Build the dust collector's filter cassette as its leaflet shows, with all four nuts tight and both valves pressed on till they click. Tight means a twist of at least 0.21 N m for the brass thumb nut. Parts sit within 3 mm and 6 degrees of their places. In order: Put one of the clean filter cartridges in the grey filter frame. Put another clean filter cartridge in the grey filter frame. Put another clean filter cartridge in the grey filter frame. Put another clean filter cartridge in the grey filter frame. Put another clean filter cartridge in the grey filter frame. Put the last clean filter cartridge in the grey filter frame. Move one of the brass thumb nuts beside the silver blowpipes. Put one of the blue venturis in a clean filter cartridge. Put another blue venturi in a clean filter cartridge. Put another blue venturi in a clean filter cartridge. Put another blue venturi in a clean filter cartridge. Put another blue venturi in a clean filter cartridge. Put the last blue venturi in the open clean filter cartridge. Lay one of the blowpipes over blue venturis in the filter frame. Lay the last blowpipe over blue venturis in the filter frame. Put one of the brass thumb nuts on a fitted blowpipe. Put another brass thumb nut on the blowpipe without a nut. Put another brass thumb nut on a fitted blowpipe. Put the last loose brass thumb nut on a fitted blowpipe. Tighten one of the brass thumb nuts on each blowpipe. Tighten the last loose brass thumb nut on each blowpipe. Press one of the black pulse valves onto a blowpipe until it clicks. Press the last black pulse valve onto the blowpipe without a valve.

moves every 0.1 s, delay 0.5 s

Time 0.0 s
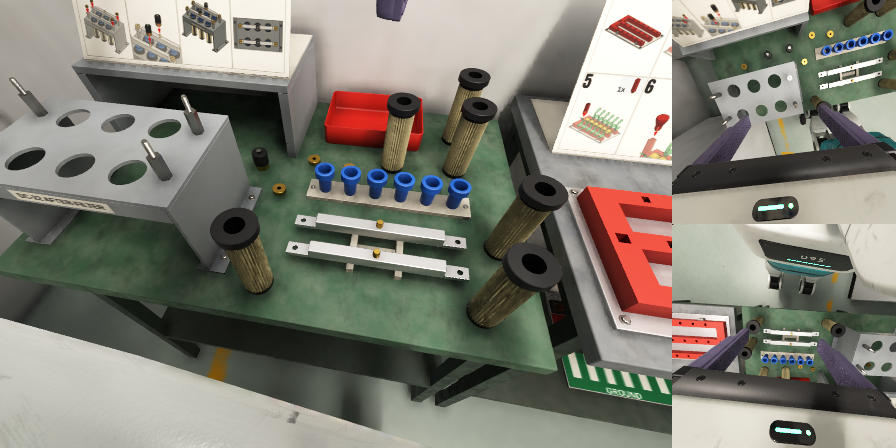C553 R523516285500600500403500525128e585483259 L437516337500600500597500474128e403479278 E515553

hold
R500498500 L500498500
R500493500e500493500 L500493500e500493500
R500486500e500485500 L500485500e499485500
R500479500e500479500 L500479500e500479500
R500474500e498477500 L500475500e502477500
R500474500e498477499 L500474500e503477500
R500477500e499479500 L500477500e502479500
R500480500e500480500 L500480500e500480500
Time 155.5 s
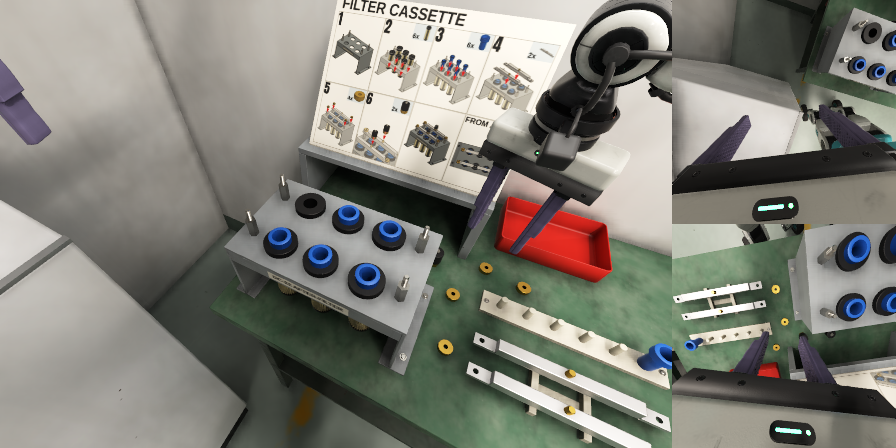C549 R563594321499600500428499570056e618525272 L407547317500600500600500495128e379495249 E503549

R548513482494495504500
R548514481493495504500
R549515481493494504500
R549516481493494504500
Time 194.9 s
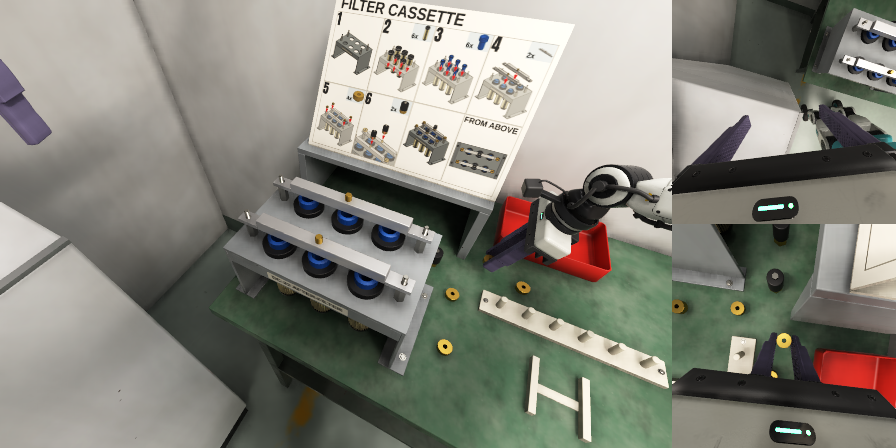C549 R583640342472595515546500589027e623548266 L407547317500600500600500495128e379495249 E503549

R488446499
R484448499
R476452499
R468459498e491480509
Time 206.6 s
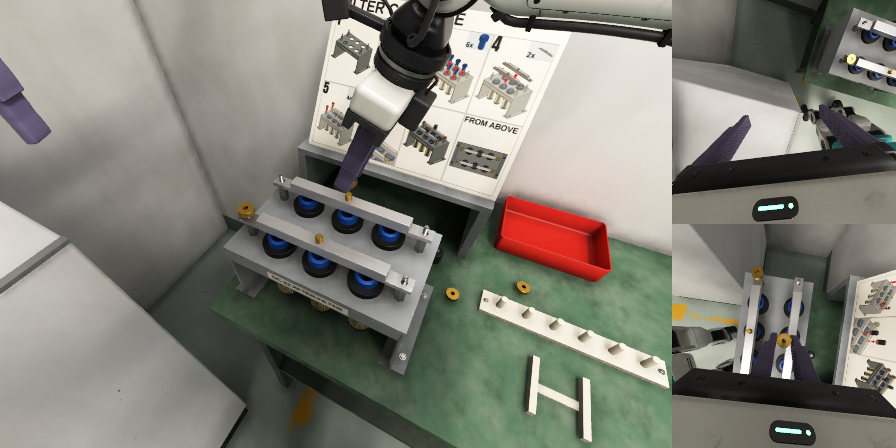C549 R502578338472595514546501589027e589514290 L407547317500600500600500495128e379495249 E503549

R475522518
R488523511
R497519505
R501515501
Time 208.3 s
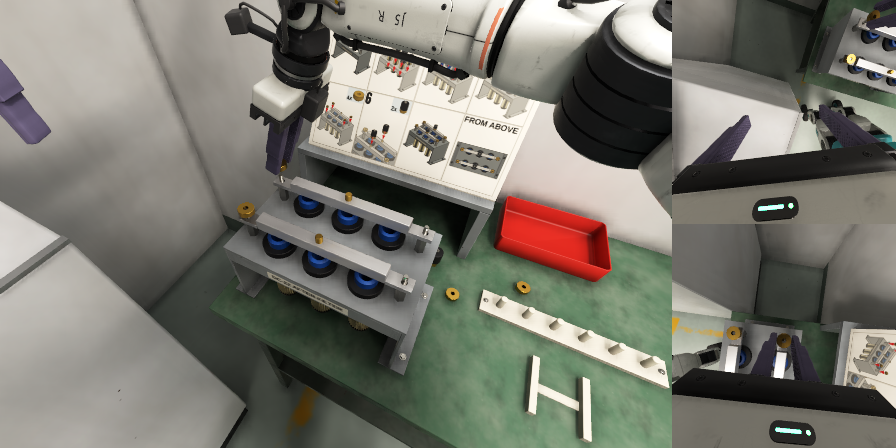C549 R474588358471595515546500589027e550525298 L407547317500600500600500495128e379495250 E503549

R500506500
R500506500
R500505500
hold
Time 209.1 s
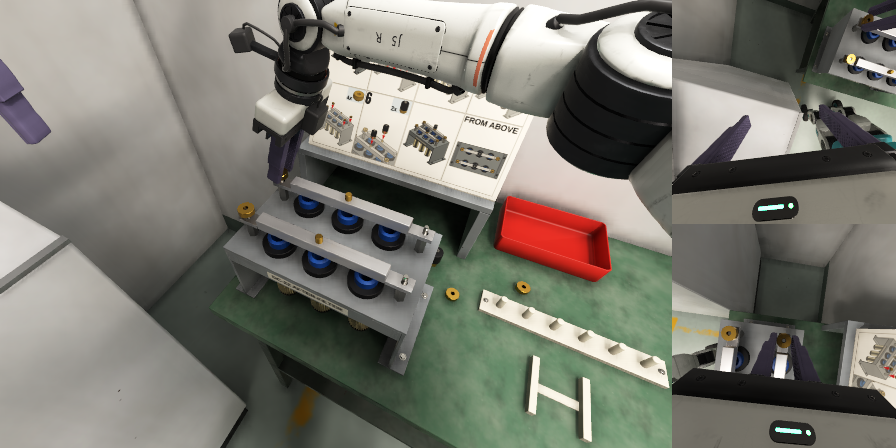C549 R474593358471595515546500589027e550527298 L407547317500600500600500495128e379495250 E503549

hold
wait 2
R501495500
R502481500500502499500
R510471498499504499500
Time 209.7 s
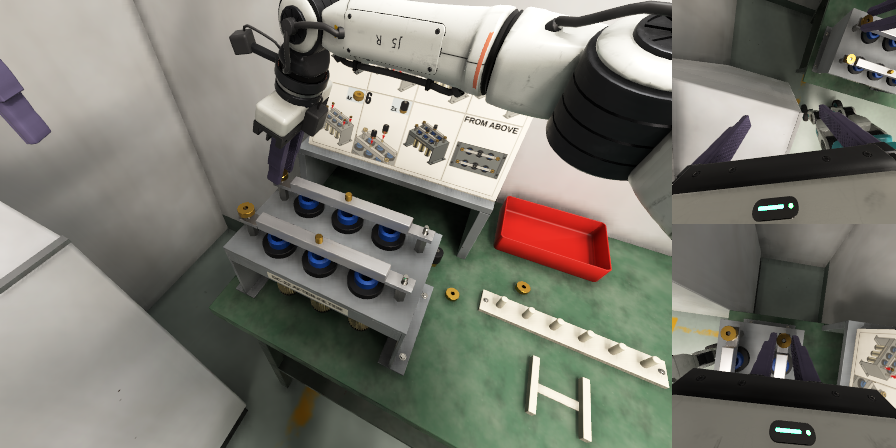C549 R474594358471595515546500589037e550528298 L407547317500600500600500495128e379495250 E503549

R526474494498507498500
R541484492498509497511
R550495490498510497500e545483495
R553503489498511497500
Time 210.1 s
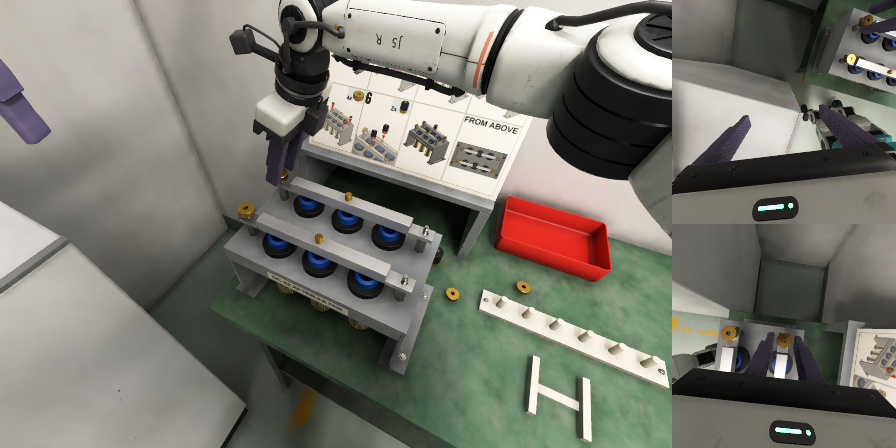C549 R474593358471595515546500589037e551527298 L407547317500600500600500495128e379495249 E503549

R554509488497511497500
R554512488497511497500
R554514489497511497500
R553515489496511497500
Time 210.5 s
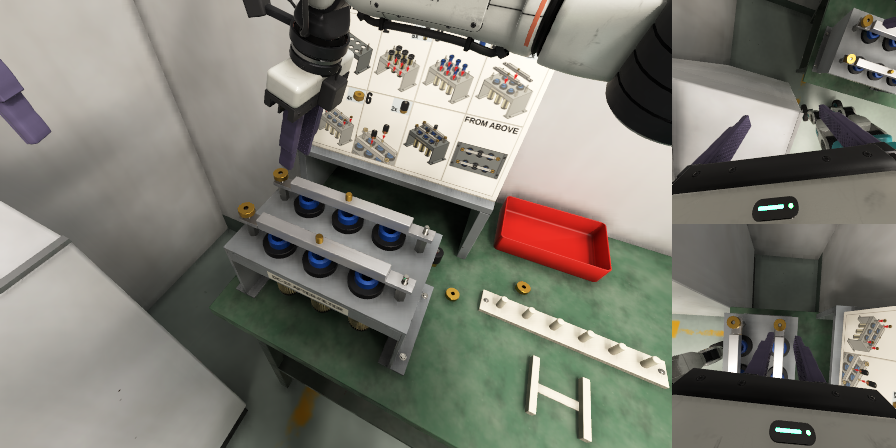C549 R485583356476596516555500584037e560520297 L407547317500600500600500495128e379495250 E503549

R553516488496511497500
R552516488497511497500e533501484
R552517488497511498500e531501483
R552517489496511498500
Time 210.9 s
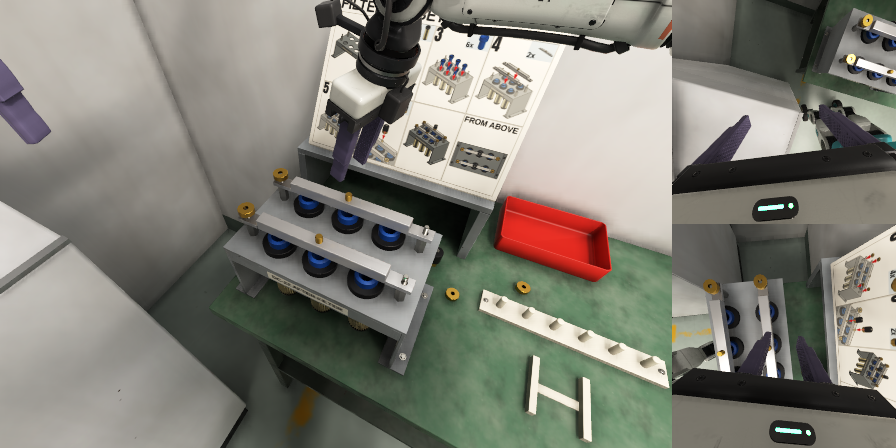C549 R508586351482597517568499573048e580516293 L407547317500600500600500495128e379495250 E503549

R552517489496511498500
R551519488496511498500
R551520488496511498500
R550521489497511497500
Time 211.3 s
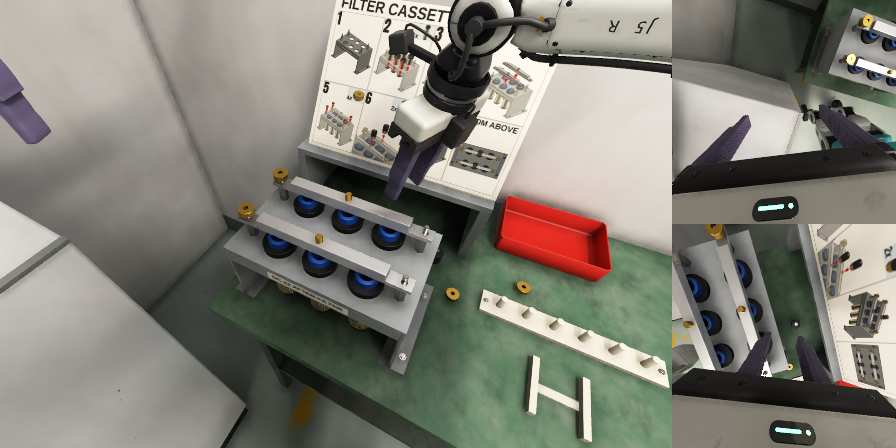C549 R531592346489598516579500561048e596517287 L407547317500600500600500495128e379495249 E503549

R549522489497511498500
R548524488496511498500e518508482
R548527488496511498500
R545529490497511499500
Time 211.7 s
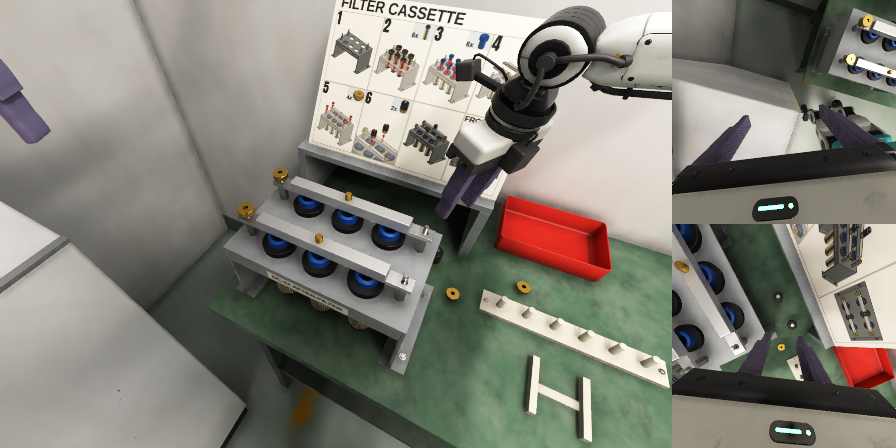C549 R554600341493599512589501546048e609519279 L407547317500600500600500495128e379495249 E503549

R543533490497512499500
R538536491496511499500
R530541493496511499500
R520540495497509499500
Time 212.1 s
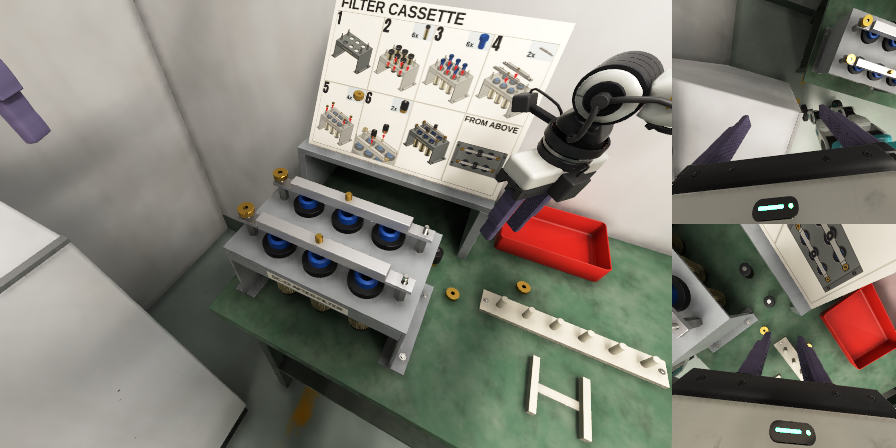C549 R576610336497600508595500531048e619524270 L407547317500600500600500495128e379495250 E503549

R509532498499505499500
R503520500500502500500e496505506
R500509500
R500502500
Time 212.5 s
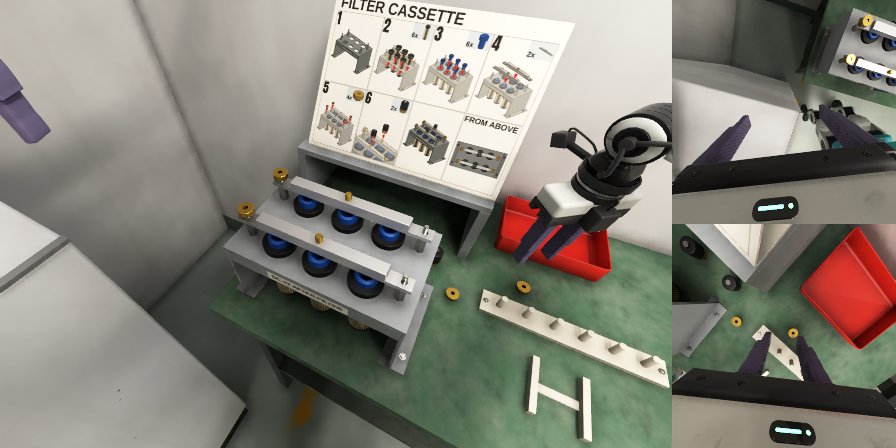C549 R594624331499600502599500514048e624530265 L407547317500600500600500495128e379495250 E503549

hold
hold
R500509500
R499518500501501499500
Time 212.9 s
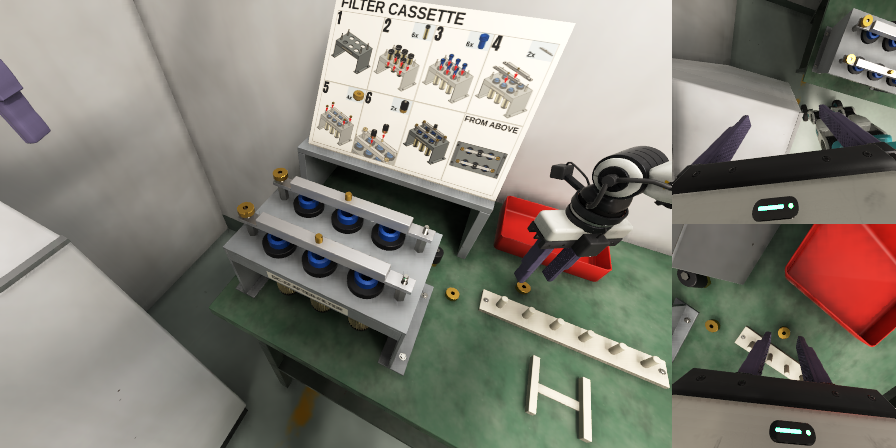C549 R600638330500600499600500505048e622536268 L407547317500600500600500495128e379495249 E503549

R499521499
R500519500501500500460
R500514500500500500460
R500508500500500500460
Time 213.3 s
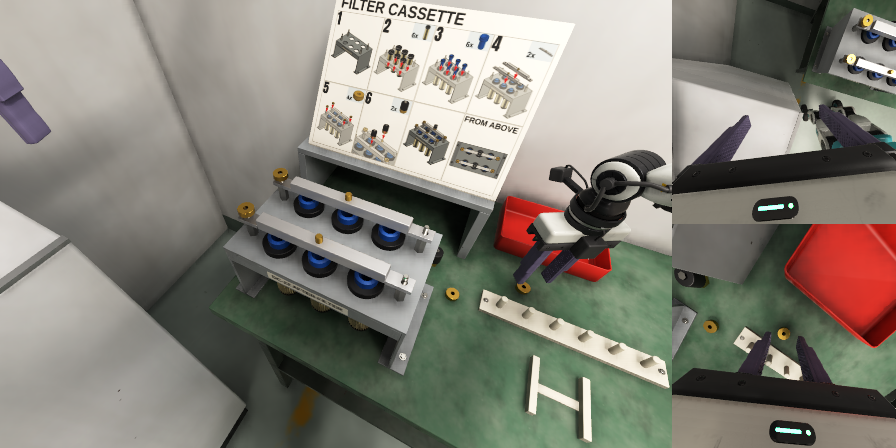C549 R600639330500600499600500505048e622536268 L407547317500600500600500495128e379495249 E503549

hold
hold
R500500500500500500472
hold
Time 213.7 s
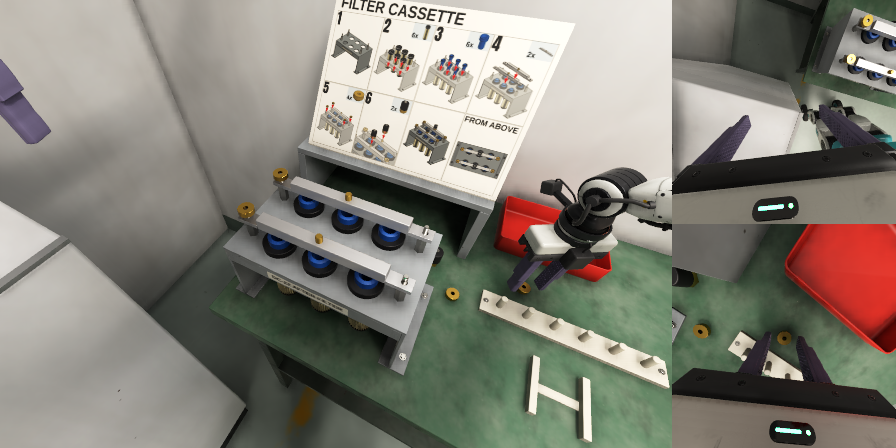C549 R600647330500600500600500504048e621540270 L407547317500600500600500495128e379495249 E503549

hold
hold
hold
hold
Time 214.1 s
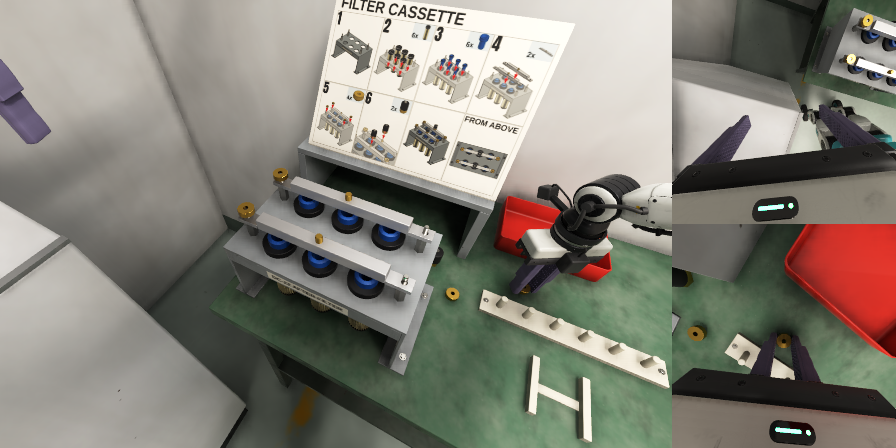C549 R600649330500600500600500504027e621541270 L407547317500600500600500495128e379495250 E503549

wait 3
R497485499500497500500
R493470498500494501500
R484461494500490501500
R474459491499487500500
R468460489499485500500
R465462488499485500500e498481500
R463464487499485500500e496481502
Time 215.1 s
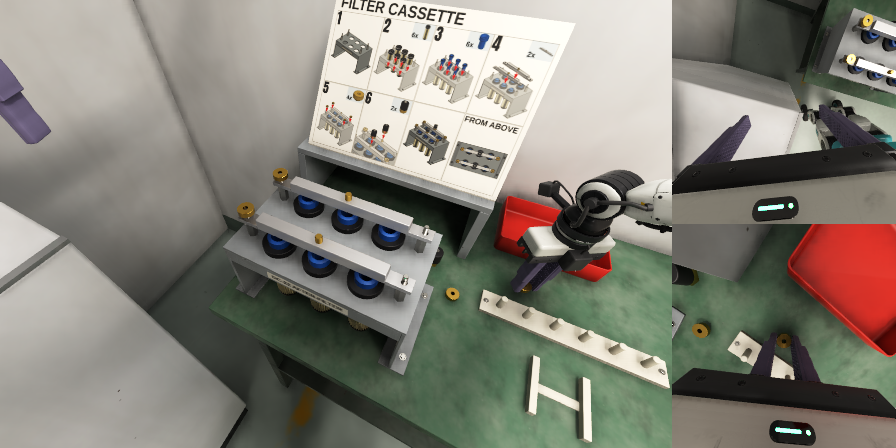C549 R599645329500600501600499507027e621539269 L407547317500600500600500495128e379495249 E503549

R462466487499485500500e494483505
R461468487499485500500
R460468487500485500500
R460468486500485501500
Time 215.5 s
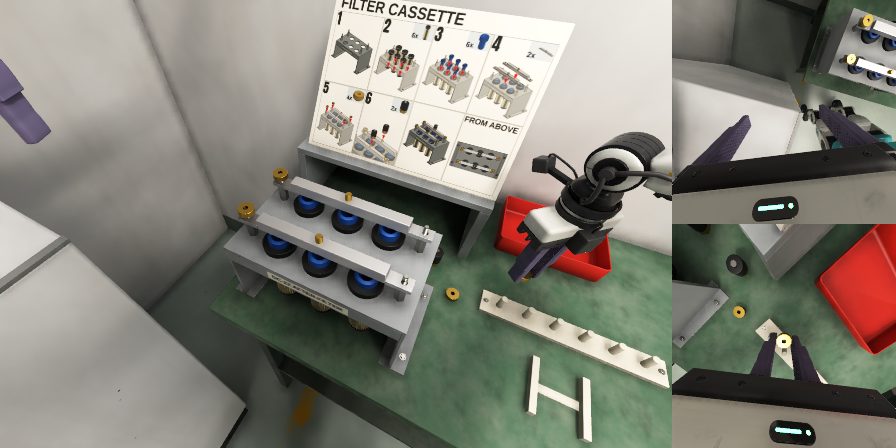C549 R587627325500600501596500527027e624532266 L407547317500600500600500495128e379495249 E503549

R460468486499485501500
R460469486499485500500
R460470486499485500500e480480513
R459470486499485500500
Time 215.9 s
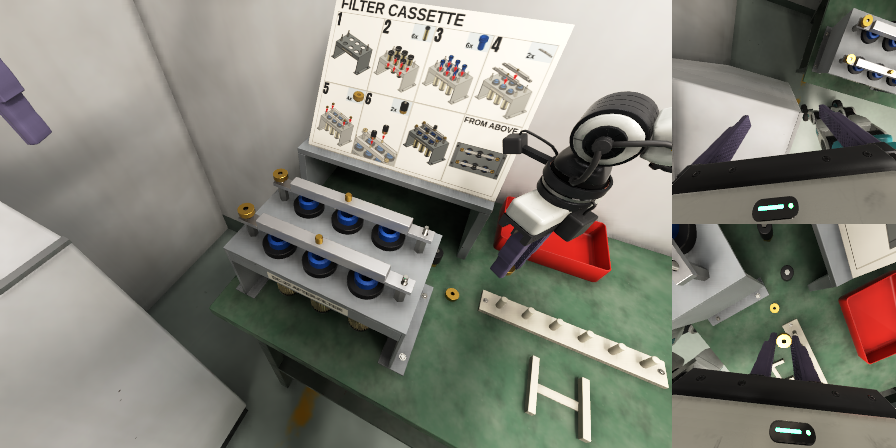C549 R571613320501600501588499548027e621525268 L407547317500600500600500495128e379495250 E503549

R458471486500485501500
R458472486500485501500
R459474486500485500500
R463481487499487500500
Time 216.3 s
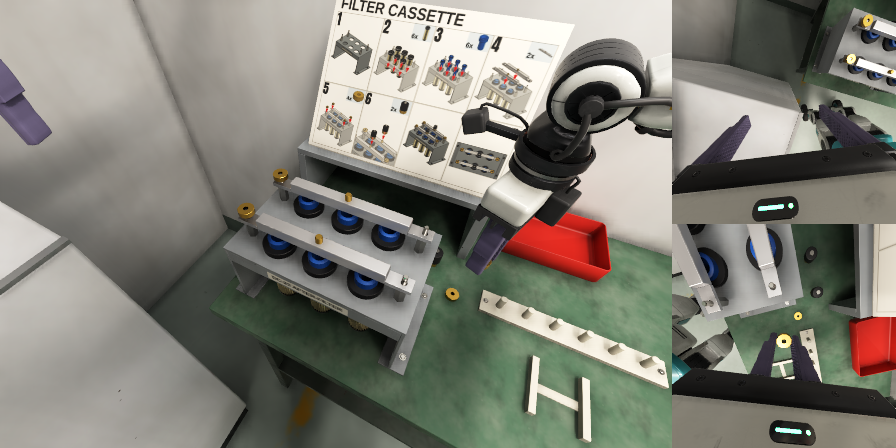C549 R553599314500600500574499567027e616518272 L407547317500600500600500495128e379495249 E503549

R469491490499490501500
R482502494500494501500e487496506
R494510498
R499513500
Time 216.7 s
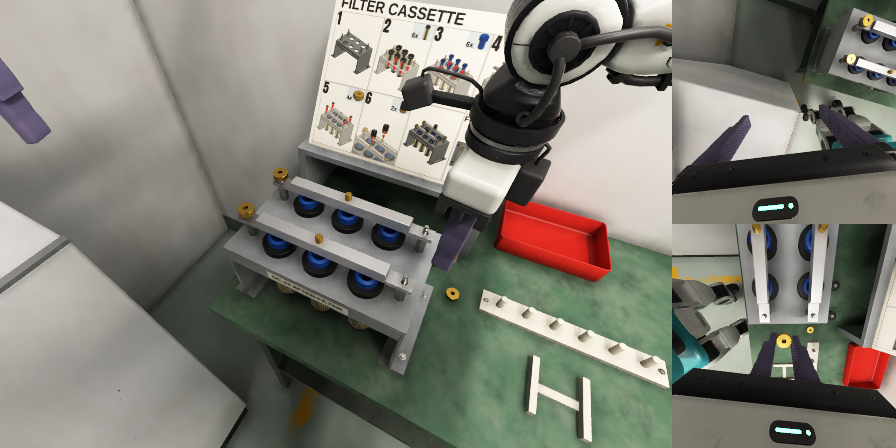C549 R535586308500600501557499582027e605510278 L407547317500600500600500495128e379495250 E503549

R500512500
R500508500
hold
hold
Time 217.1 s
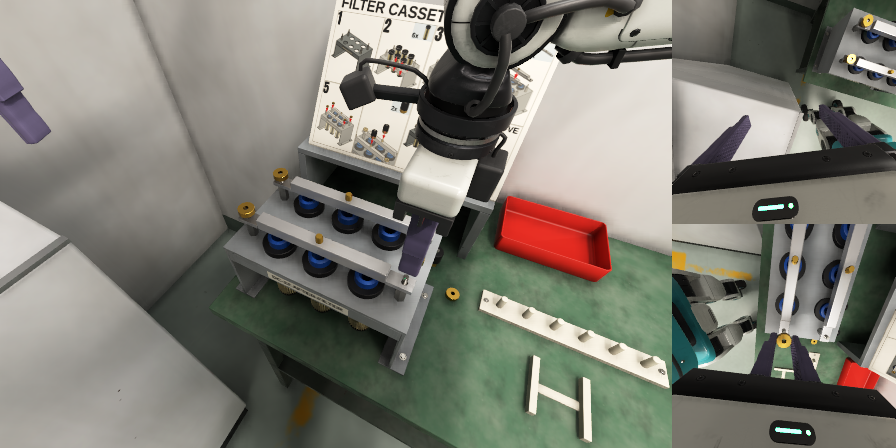C549 R524584304500600500546500589027e596506283 L407547317500600500600500495128e379495249 E503549

hold
R500500500
R501503500
R501505500
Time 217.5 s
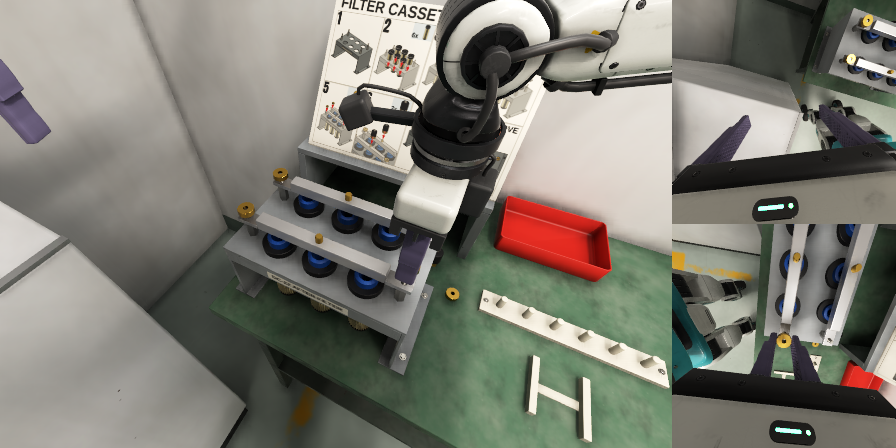C549 R524588304500600500546500589027e596508284 L407547317500600500600500495128e379495249 E503549

R501506500
R500505500
R500505500
R500506500
R500506500
R500506500
